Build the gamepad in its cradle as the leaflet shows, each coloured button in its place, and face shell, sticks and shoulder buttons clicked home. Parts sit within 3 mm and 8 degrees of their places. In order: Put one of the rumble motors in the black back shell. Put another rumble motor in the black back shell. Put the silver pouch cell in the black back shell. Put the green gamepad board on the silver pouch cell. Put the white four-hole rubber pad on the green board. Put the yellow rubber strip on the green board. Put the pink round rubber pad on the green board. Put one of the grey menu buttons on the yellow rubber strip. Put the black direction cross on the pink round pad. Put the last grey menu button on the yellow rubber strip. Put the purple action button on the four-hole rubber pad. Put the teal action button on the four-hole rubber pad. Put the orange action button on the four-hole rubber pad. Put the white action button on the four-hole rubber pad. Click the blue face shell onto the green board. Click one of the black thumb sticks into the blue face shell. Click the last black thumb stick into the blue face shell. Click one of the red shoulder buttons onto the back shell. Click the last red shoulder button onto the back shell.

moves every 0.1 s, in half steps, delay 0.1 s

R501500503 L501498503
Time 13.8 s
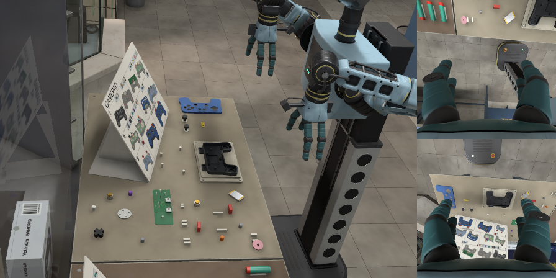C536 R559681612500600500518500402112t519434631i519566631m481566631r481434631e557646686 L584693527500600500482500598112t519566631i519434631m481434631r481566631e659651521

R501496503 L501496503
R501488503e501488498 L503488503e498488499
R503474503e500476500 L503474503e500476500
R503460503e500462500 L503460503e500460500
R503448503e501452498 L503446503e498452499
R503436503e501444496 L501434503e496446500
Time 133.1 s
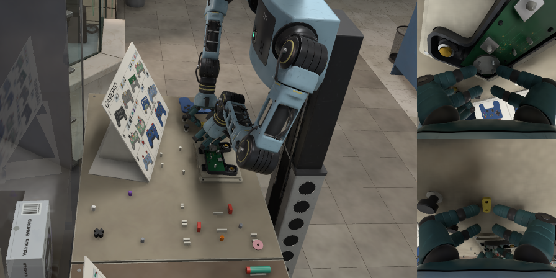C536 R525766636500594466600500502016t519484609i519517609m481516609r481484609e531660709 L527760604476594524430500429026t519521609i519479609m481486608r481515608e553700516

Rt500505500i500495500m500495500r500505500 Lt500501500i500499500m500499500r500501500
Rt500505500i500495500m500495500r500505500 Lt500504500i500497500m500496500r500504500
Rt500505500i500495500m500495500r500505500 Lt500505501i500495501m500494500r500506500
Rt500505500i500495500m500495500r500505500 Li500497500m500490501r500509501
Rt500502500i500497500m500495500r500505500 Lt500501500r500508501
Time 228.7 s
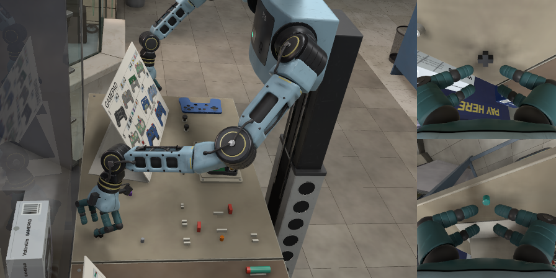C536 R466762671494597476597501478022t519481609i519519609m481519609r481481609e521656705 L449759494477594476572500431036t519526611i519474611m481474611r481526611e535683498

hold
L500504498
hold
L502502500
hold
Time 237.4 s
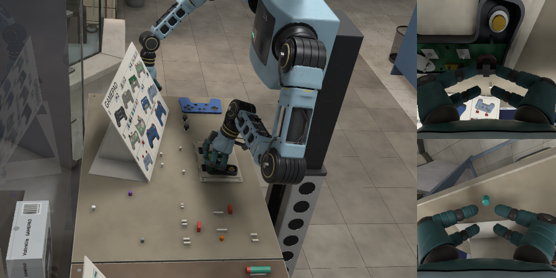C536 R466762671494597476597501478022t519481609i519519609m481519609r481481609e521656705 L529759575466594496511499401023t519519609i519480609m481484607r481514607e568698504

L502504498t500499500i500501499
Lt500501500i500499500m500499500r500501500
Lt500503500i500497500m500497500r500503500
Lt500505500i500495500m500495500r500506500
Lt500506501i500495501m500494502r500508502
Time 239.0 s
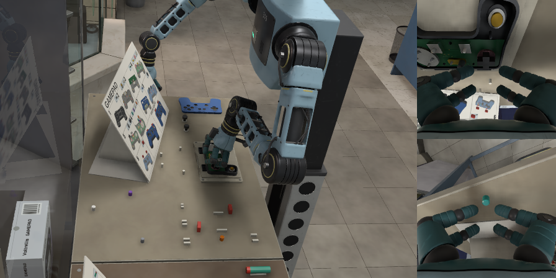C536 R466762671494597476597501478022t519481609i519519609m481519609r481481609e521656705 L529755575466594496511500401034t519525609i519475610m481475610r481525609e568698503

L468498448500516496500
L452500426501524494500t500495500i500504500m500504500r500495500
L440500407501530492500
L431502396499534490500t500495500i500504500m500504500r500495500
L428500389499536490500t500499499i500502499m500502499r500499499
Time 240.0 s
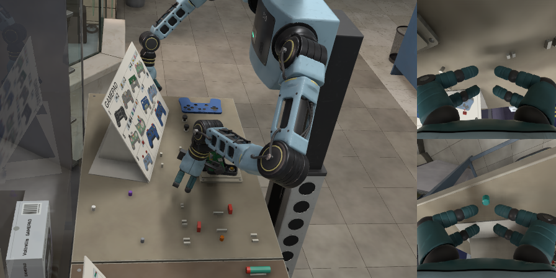C536 R466762671494597476597501478022t519481609i519519609m481519609r481481609e521656705 L505756539478597506470499405020t519518608i519482608m481482608r481517608e559674477

L427498383497538492500t500501501
L425498383495538491500
L425500383495536491500
L427502385495536491500
L434510394495534493500
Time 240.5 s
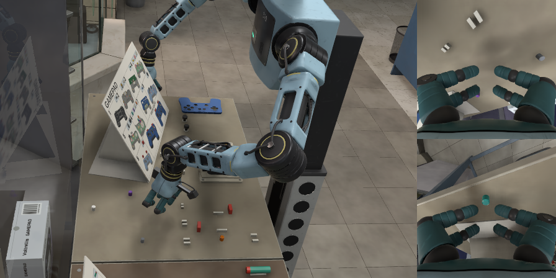C536 R466762671494597476597501478022t519481609i519519609m481519609r481481609e521656705 L491756517486599508448500415021t519518609i519482609m481482609r481518609e556668474

L442518409494530495500
L458526431494524497500
L471530452494516497500
L485526472
L493520487498504500500
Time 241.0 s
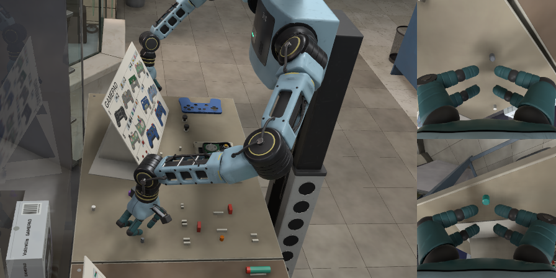C536 R466762671494597476597501478022t519481609i519519609m481519609r481481609e521656705 L479761498492599507432500427021t519518609i519482609m481482609r481518609e548670477

hold
hold
hold
hold
hold
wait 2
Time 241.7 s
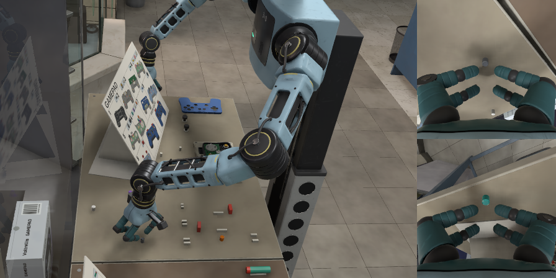C536 R466762671494597476597501478022t519481609i519519609m481519609r481481609e521656705 L478763497492599507431500428021t519518609i519482609m481482609r481518609e548670478

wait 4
L504504500
L506510501
L508516501
L508518501
L506516501
L504514500
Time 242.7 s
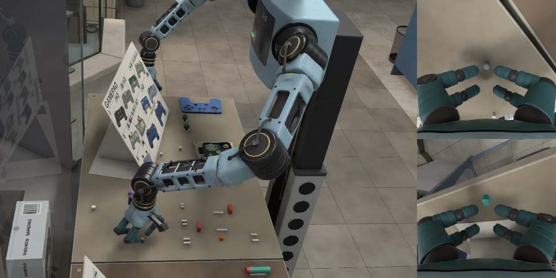C536 R466762671494597476597501478022t519481609i519519609m481519609r481481609e521656705 L479765498492599507431500428021t519518609i519482609m481482609r481518609e548671479

L502510500
L502508500
hold
hold
hold
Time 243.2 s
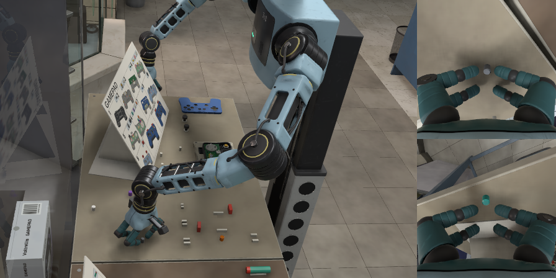C536 R466762671494597476597501478022t519481609i519519609m481519609r481481609e521656705 L479767498492599507431500428021t519518609i519482609m481482609r481518609e548672480

Lt500495500i500505500m500505500r500495500
hold
Lt500495500i500505500m500505500r500495500
Lt500495500i500505500m500505500r500495500
Lt500499500i500501500m500501500r500499500
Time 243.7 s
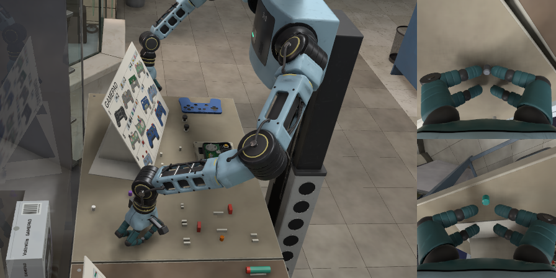C536 R466762671494597476597501478022t519481609i519519609m481519609r481481609e521656705 L479767498492599507431500428009t519513609i519487609m481487609r481513609e548673480

Lt500498498i500503498m500503498r500497498
Lt500498498i500504497m500504497r500497498
hold
Lt500498499i500504498
Lr500498499
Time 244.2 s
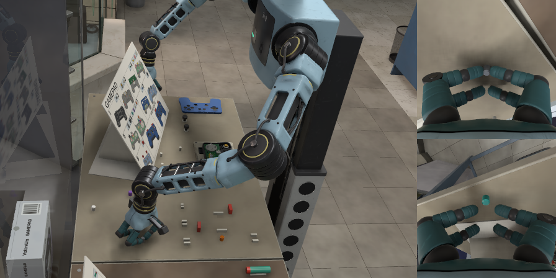C536 R466762671494597476597501478022t519481609i519519609m481519609r481481609e521656705 L479767498492599507431500428007t519512608i519489608m481491607r481510607e548672480

Lt500497499m500501500
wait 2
L502498500
L502496500
L502490500
L504484500
L507470507
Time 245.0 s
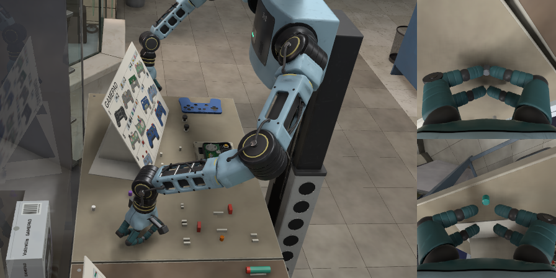C536 R466762671494597476597501478022t519481609i519519609m481519609r481481609e521656705 L479767498492599507431500428006t519511609i519489609m481492607r481508606e548672479

L512460519
L524454541
L535456564
L548468592e511488489
L560480609
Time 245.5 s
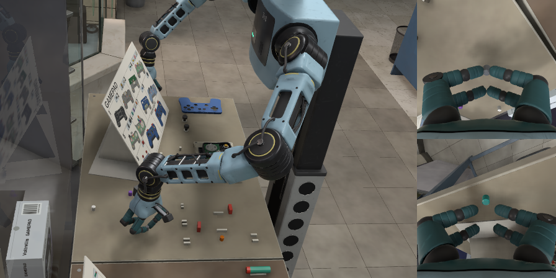C536 R466762671494597476597501478022t519481609i519519609m481519609r481481609e521656705 L483759505492599507431499428006t519511609i519489609m481492607r481508606e551668476

L565490622
L568494627
L568496629
L568496630
L566496628
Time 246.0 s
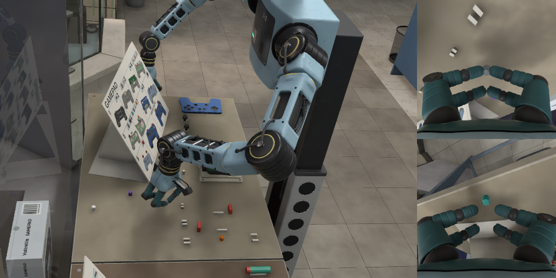C536 R466762671494597476597501478022t519481609i519519609m481519609r481481609e521656705 L496757530492599506431499428006t519511609i519489609m481492607r481508606e551673478

L566496628
L566496628
L568496627
L568496629
L568496627
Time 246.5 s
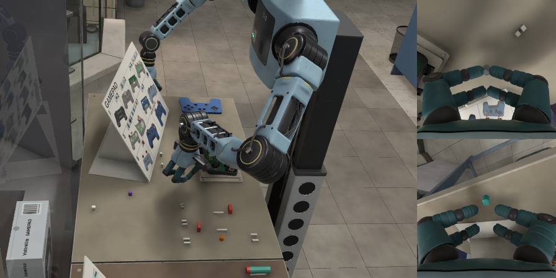C536 R466762671494597476597501478022t519481609i519519609m481519609r481481609e521656705 L509756557492599507431499428006t519511609i519489609m481492607r481508606e548684489

L568496629
L566496626
L563496620
L558496607
L547496584
